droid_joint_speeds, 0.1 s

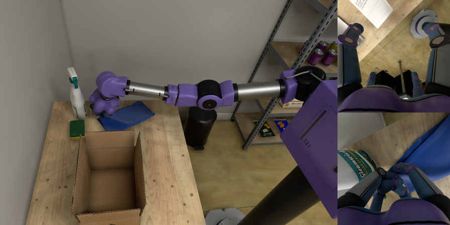R joints 66 14 29 20 -100 -93, 813 -518 52, 15 -32 -94, -35 87 -35, 0, tips 0 23 145, 10 0 178, 0 -24 102, -11 0 179. L joints -1 137 118 -70 81 -93, 444 406 299, 0 0 -100, 0 -100 0, 195, tips 0 110 179, 110 0 179, 0 -110 179, -110 0 179. Camera 781 300 940, -24 -64 -73, -97 21 13

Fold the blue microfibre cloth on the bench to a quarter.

[-0.03, 0.01, 0.04, 0.02, -0.01, 0.00, 1.00, 0.000, -0.010, 0.016, 0.000, 0.000, 0.000, 0.000, 0.000, 0.000, 0.000, 0.000, 0.000, 0.00, 0.01, 0.00, 0.01, -0.01, 0.00, 0.00, 0.000, 0.000, 0.000, 0.000, 0.000, 0.000, 0.000, 0.000, 0.000, 0.000, 0.000, 0.000]
